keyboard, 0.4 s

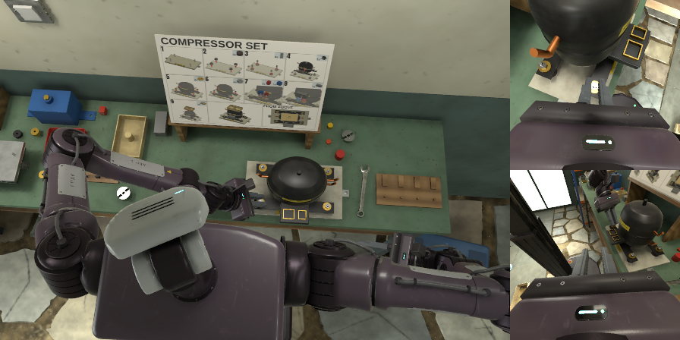R 274 1149 171, -88 40 23, 26 0 97, 24. L 17 1282 338, 63 76 16, 25 0 -97, 12. Base. Camera 1339, 0 95 32, 100 0 0

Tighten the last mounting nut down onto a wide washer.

L> a1 w1 e16 x12
